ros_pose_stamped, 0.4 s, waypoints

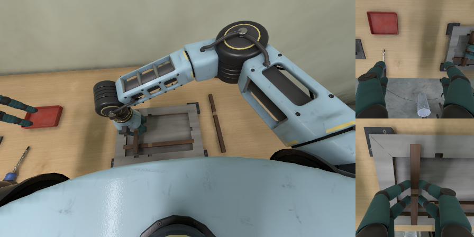R 302 143 62, 2 0 -100, 2 -100 0, 10, tips 19 -13 130, 19 13 130, -19 12 131, -19 -14 130. L 286 418 258, 0 0 -100, 0 -100 0, 112, tips 19 66 131, 19 -66 131, -19 -66 131, -19 66 131. Base. Head -6 66. Camera 111 -3 555, 40 -4 -91, -10 -100 0
right_pose: {position: {x: 0.3021, y: 0.1427, z: 0.0616}, orientation: {x: -1.000, y: -0.008, z: -0.008, w: 0.001}}
right_gripper: {position: 0.0101}
right_thumb: {thumb_x: 0.0187, thumb_y: -0.0129, thumb_z: 0.1299}
right_index: {index_x: 0.0186, index_y: 0.0134, index_z: 0.1305}
right_middle: {middle_x: -0.0186, middle_y: 0.0124, middle_z: 0.1306}
right_ring: {ring_x: -0.0186, ring_y: -0.0139, ring_z: 0.1305}
left_pose: {position: {x: 0.2863, y: 0.4183, z: 0.2582}, orientation: {x: 1.000, y: 0.000, z: -0.001, w: 0.001}}
left_gripper: {position: 0.1117}
left_thumb: {thumb_x: 0.0186, thumb_y: 0.0661, thumb_z: 0.1311}
left_index: {index_x: 0.0186, index_y: -0.0662, index_z: 0.1310}
left_middle: {middle_x: -0.0186, middle_y: -0.0662, middle_z: 0.1310}
left_ring: {ring_x: -0.0186, ring_y: 0.0661, ring_z: 0.1310}
base: {forward: 0.0000, left: 0.0000, turn_left: 0.000}
head: {pan: -0.098, tilt: 1.150}

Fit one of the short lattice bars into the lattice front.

right_pose: {position: {x: 0.2981, y: 0.1422, z: 0.0546}, orientation: {x: -1.000, y: -0.007, z: -0.008, w: 0.001}}
right_gripper: {position: 0.0000}
right_thumb: {thumb_x: 0.0187, thumb_y: -0.0002, thumb_z: 0.1240}
right_index: {index_x: 0.0186, index_y: -0.0075, index_z: 0.1201}
right_middle: {middle_x: -0.0186, middle_y: -0.0083, middle_z: 0.1196}
right_ring: {ring_x: -0.0186, ring_y: 0.0070, ring_z: 0.1203}
left_pose: {position: {x: 0.2864, y: 0.4182, z: 0.2582}, orientation: {x: 1.000, y: 0.000, z: 0.000, w: 0.000}}
base: {forward: -0.0001, left: 0.0000, turn_left: 0.000}
head: {pan: -0.095, tilt: 1.149}
